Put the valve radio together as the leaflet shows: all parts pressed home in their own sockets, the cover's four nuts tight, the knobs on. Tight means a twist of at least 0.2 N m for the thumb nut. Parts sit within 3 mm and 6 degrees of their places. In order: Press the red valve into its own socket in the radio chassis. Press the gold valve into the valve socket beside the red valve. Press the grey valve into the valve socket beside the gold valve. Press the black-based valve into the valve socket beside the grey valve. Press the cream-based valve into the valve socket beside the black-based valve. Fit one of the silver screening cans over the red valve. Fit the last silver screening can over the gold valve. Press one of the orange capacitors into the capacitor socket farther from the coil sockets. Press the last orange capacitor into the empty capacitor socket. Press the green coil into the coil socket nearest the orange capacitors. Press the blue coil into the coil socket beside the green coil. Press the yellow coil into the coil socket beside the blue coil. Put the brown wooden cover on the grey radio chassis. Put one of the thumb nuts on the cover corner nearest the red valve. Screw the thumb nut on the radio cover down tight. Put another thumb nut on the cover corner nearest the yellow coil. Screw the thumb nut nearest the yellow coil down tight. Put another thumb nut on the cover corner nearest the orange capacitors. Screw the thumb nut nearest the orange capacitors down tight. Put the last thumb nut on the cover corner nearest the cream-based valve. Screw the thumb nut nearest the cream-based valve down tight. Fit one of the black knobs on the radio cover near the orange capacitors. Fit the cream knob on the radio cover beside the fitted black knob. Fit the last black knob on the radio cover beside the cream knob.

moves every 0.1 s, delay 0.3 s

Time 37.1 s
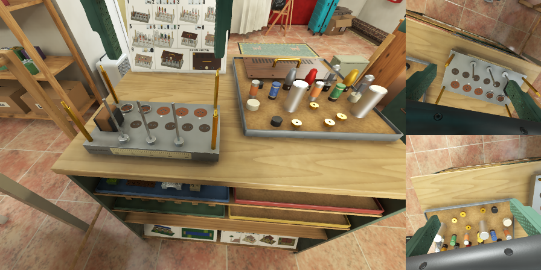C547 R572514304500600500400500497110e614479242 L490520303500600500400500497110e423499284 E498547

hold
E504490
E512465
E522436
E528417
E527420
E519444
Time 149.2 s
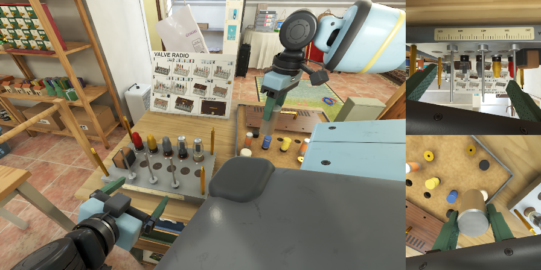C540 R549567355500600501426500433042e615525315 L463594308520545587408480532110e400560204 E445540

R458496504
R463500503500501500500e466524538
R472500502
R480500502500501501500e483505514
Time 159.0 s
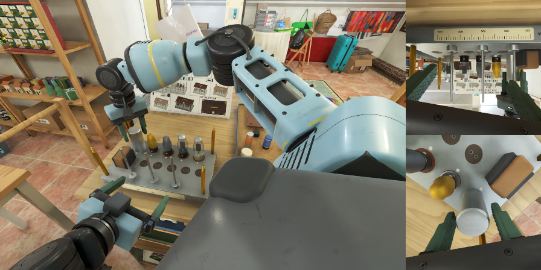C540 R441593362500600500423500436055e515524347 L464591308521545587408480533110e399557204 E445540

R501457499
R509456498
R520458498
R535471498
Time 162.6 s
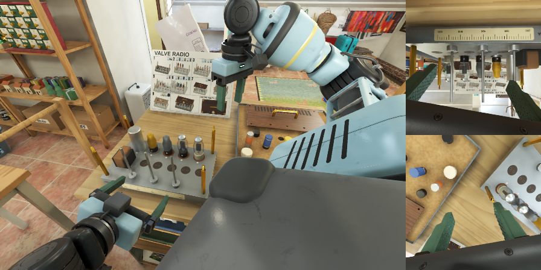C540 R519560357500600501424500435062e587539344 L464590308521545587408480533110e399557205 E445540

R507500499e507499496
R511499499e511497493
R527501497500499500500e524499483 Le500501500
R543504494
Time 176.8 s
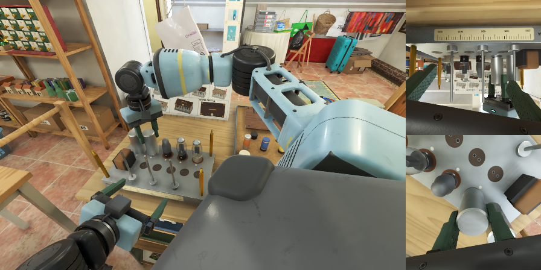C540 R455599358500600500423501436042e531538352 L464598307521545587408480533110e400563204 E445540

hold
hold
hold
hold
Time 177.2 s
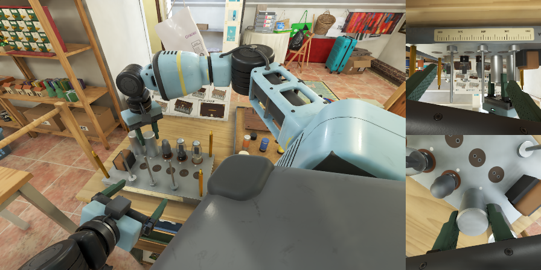C540 R455601359500600500423501437042e531537352 L463599307521545587408480533110e400564204 E445540

hold
hold
hold
R500502500
R500505500
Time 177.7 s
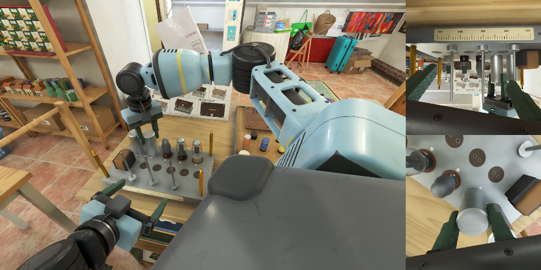C540 R455600359500600500423501437042e531536352 L464598307521545587408480533110e400563204 E445540

R500507500
R500507500
R500508500
hold
R500509500
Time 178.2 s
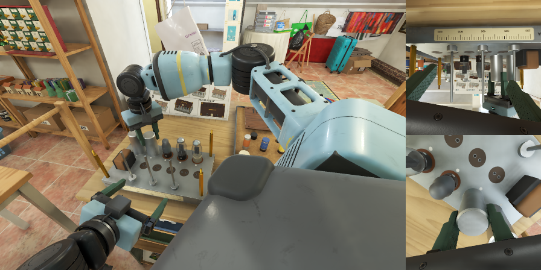C540 R455602358500600500423501437042e531537352 L464598307521545587408480533110e400563204 E445540

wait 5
R499503501
R499505501500499500514
R499506500500499500513e499498499
R499504500
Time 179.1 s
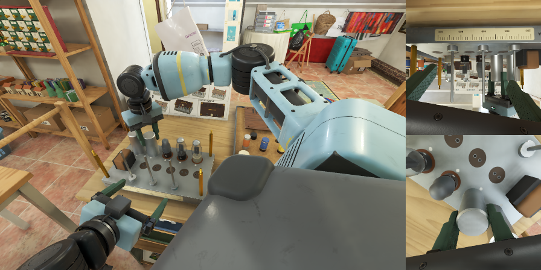C540 R455602359500600500423500437042e531537352 L464598307521545587408480533110e400563204 E445540

hold
hold
hold
hold
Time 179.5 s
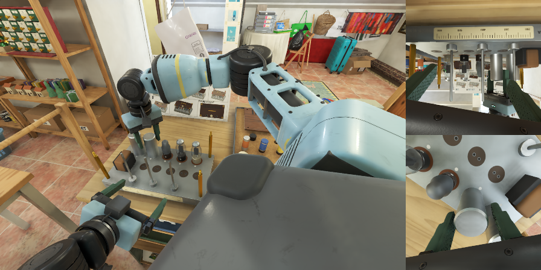C539 R451603361500600500424500435055e527536355 L461598310521545587408480533110e398562205 E445540

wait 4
R500499500
hold
R500500500
hold
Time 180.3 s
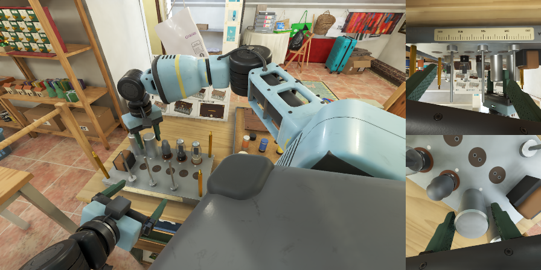C540 R458605362500600500424500435055e534538356 L468600310520545587408480532110e406564206 E445540

R500499500e501505502 Le497504502
R500489500
R501478501
R500465501
R502466500
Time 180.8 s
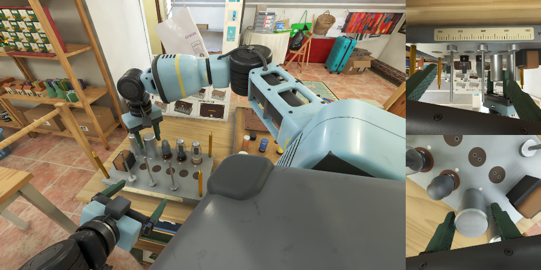C540 R458604362500600500424500435055e534538356 L468600310520545587408480532110e406565206 E445540

R504461500
R510459501500501500500e510487499
R527465505500506500500
R542475509500511500494
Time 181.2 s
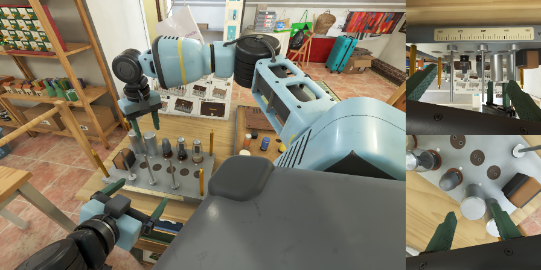C540 R453589360500600500424500435055e530530354 L462596309520545587408480532110e400561204 E445540

R550488509500514500500
R552497508500516500494
R553501507499516499497
R553502507499516499500
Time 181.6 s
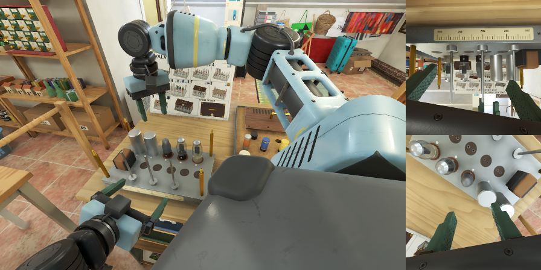C540 R466576361500600501418500443054e543527352 L464598307521545587408480533110e400563204 E445540

R553502509500516500500e546519494
R553502511500516500500
R553501509500516499500
R551501507500516499500
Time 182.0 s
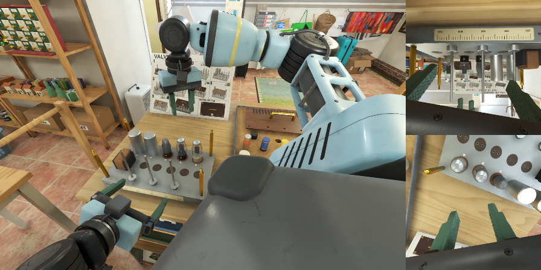C540 R488575364500600500407500463046e564531351 L464598307522545587408480533110e400563204 E445540

R550502506500516500500
R550503506499516500500
R549504505499516499500
R547506504500516499500
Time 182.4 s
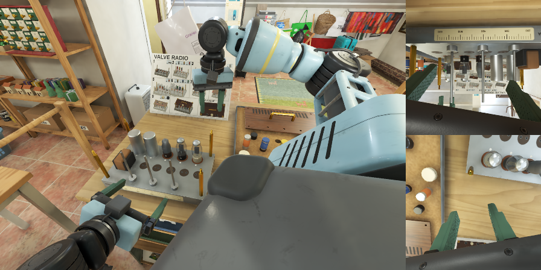C540 R511576367500600501401500487046e582541346 L464598307522545587408480533110e400563203 E445540

R541514502500512499500
R535524501500508499500
R524529501500504500500
R514530501
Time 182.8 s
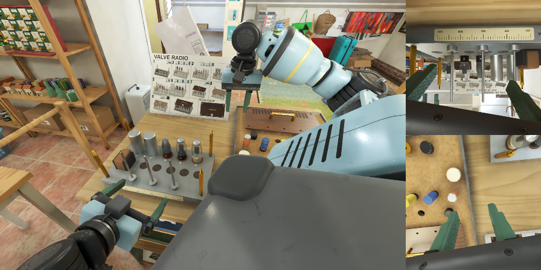C540 R532578369500600500401500511046e596551337 L464598307522545587408480533110e400563204 E445540

R507528501
R502525500
R500519500
R500514500
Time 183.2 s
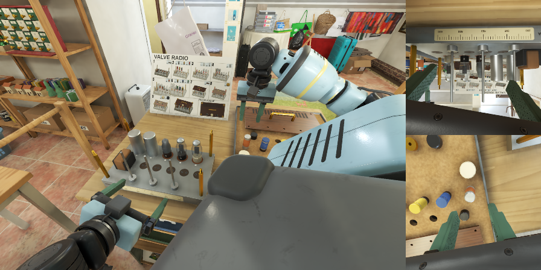C540 R543589370500600500402500518046e604559330 L464598307521545587408480533110e400563204 E445540

R501507500
hold
R500500500
hold
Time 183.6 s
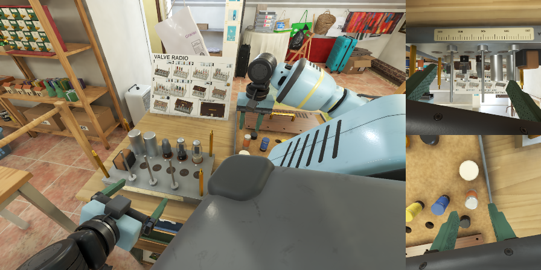C540 R544598370500600500402500518046e606561328 L464598307521545587408480533110e400563204 E445540

hold
R501505500e499508500 Le497503502
R502511499500500499500
R502517499
R501519500
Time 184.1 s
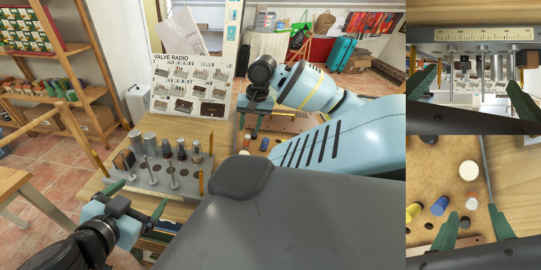C540 R544598370500600500402500518046e606561328 L464598307521545587408480533110e400563204 E445540

R502524500
R501522500
R501517500
R500511500
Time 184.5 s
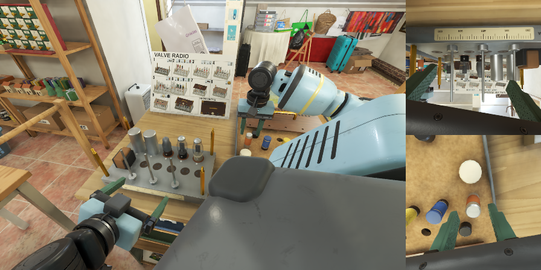C540 R543603372501600500401501517046e606560330 L463595308520545587408480532110e400560204 E445540

R500505500
hold
hold
R500500500500500500493
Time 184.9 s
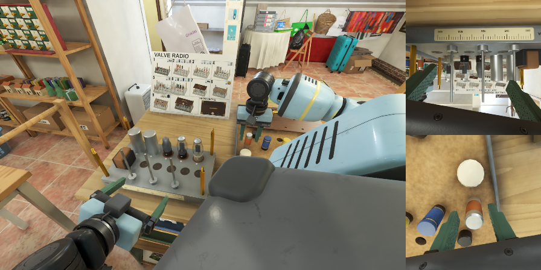C540 R543609372501600500401501517046e606562329 L463595308520545587408480532110e400560204 E445540

hold
R500500500500500500493
hold
R500500500500500500493
hold
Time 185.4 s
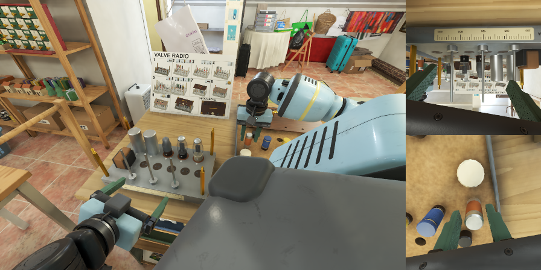C540 R543609372501600500401501517039e606562329 L463595308520545587408480532110e400560204 E445540

R500500500500500500493
hold
hold
hold
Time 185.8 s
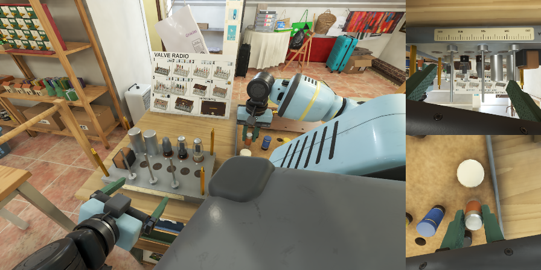C540 R543609372501600500401501517027e606562329 L463595308520545587408480532110e400560204 E445540

R499495499500500500493e499506501
R499489499500500500504
R499483499
R499479500
R500478500
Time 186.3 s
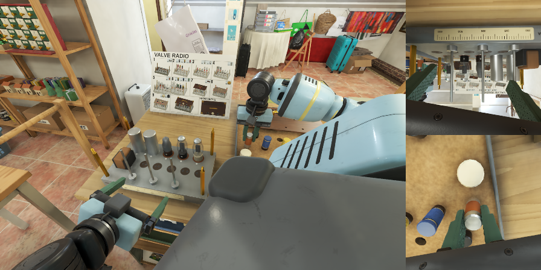C540 R543608372501600500401501517024e606562329 L463595308520545587408480532110e400560205 E445540

R500474499
R501470499
R502466498e497491505
R501463499
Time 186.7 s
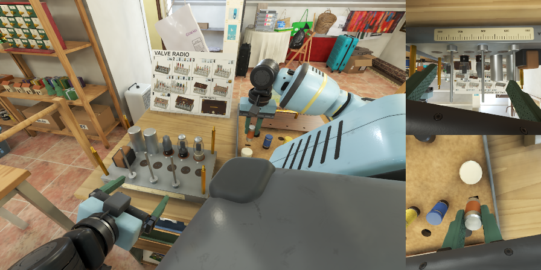C540 R544596370501600500402500518024e606558328 L464590308521545587408480533110e399556205 E445540

R499462500e493485510
R494465500e492481511
R488469498e491476511
R483472497e490474511
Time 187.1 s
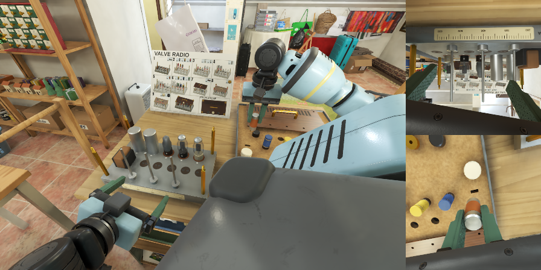C540 R544582370500600501402500518024e604556331 L464591308521545587408480533110e399557205 E445540

R476478494 Le499502501
R470482492e482483515
R463487489499501500500 Le498503501
R455490487
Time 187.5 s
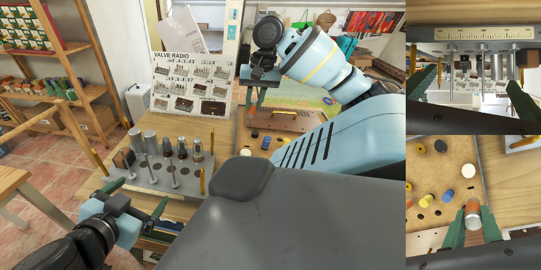C540 R539572370501600500401501517024e600550337 L463594308520545587408480532110e400560204 E445540

R450500485
R448498486e464489519
R450502486
R452502486500501501500
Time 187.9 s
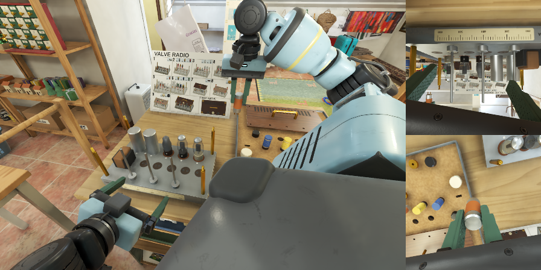C540 R524563365501600500402501519024e590541343 L463592308521546587408480533110e399558205 E445540

R453500486e465481510
R452501486
R452500486
R452502485
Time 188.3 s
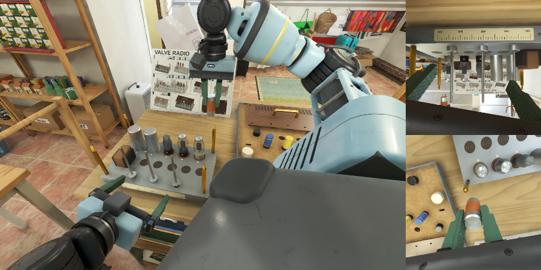C540 R503562359501600500402501519024e574536351 L464591308520545587408480532110e400557205 E445540

R452499485e458481501
R451499485500501500500
R451498486
R451500487
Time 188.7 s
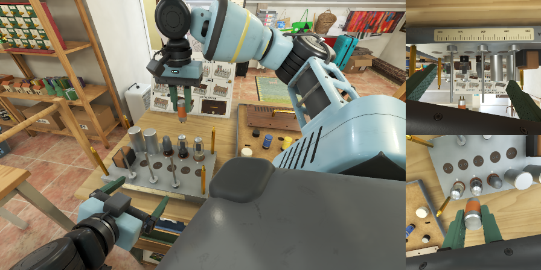C540 R482562352501600500402501520024e556528353 L464591308521545587408480533110e399557205 E445540

R456508488
R466521490e469506496
R478530494
R490534499
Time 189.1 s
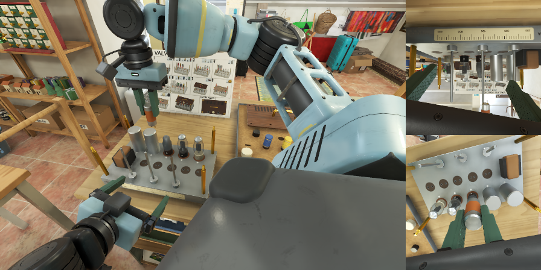C540 R461562346501600500402501520024e536521352 L464590308521545587408480533110e399556205 E445540

R497533500
R500533499
R500528499e501514503
R500524499 Le501498499
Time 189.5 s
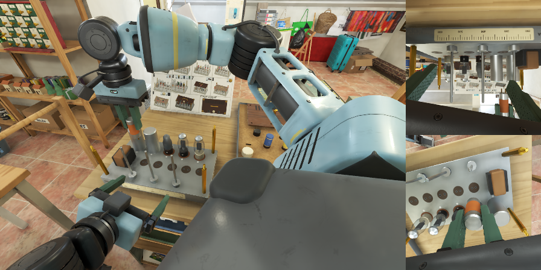C540 R451573344501600500402501520024e527524352 L464590308520545587408480532110e400557205 E445540

R501521500e501510502
R499516500
R502519499
R499507500
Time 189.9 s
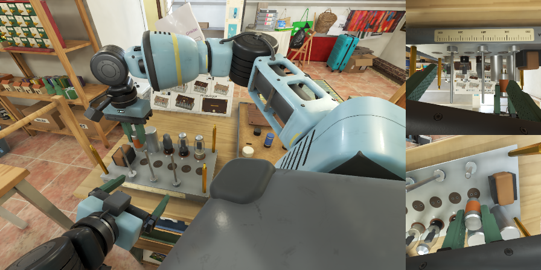C540 R450587345501600500402501521024e527530354 L463592310521545586408480533110e398558207 E445540

R500507499
hold
R500501500
hold
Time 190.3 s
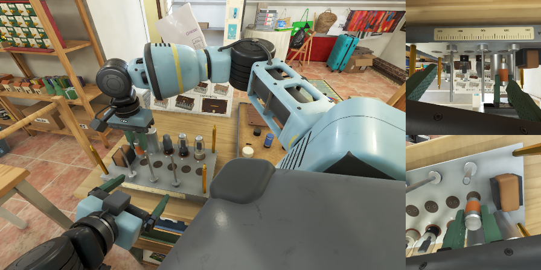C540 R450593345500600500402500521024e526533354 L463591310521545587408480533110e398558207 E445540

R500500500
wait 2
R500501500
R500503500
R500504500
R500504501
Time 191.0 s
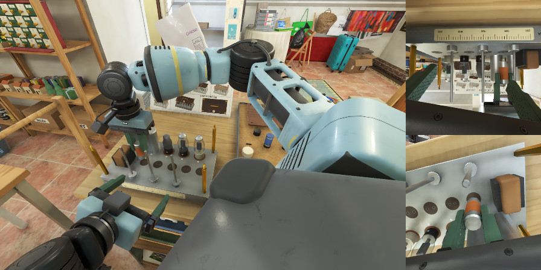C540 R450594345501600500402501521024e526534354 L463592310521545587408480533110e398558207 E445540

R500504501
R500504501
R500503501500501500500
R501503501
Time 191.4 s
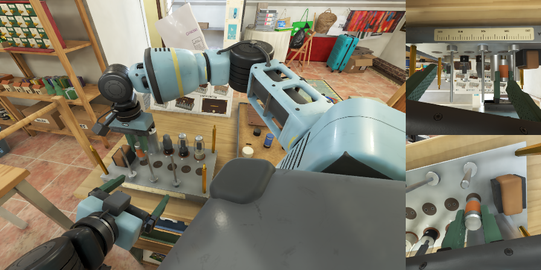C540 R450596345501600500402501521024e526534354 L463592310521545587408480533110e398558207 E445540

hold
hold
hold
hold
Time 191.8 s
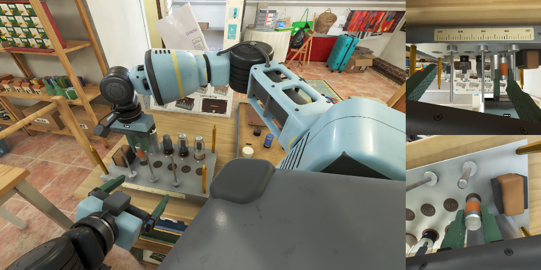C540 R450597345501600500402501522024e526535354 L463592310521545587408480533110e398558207 E445540

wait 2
R499501500
hold
R500502500
R500503500
R500504500
R500503500
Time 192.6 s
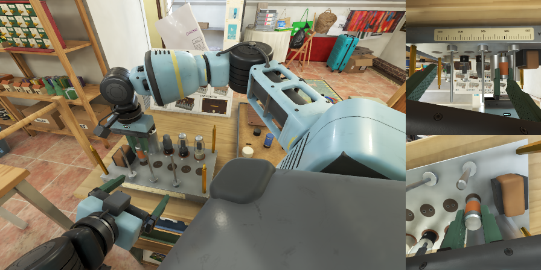C540 R450597345501600500402501522024e526535354 L463592310521545587408480533110e398558207 E445540

R500502500
R500503500
R500504501
hold
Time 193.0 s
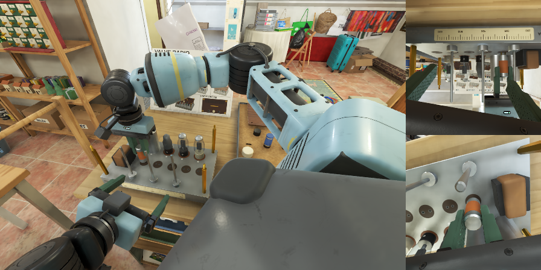C540 R450599345501600500402501522024e526535354 L463592310521545587408480533110e398558207 E445540

R500503500
hold
hold
hold
